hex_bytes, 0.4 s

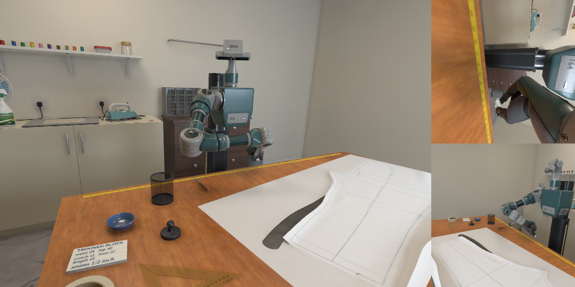R 233 361 1141, 49 69 53, -74 0 67, 1, tips 15 34 125, 17 55 126, 6 44 67, -9 41 60, -21 41 54. Camera 1182, 1 25 97, 100 -3 0

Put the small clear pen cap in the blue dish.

9D37D43E3AB2825A6EFF28008008008008008008008008007F480B805800800800
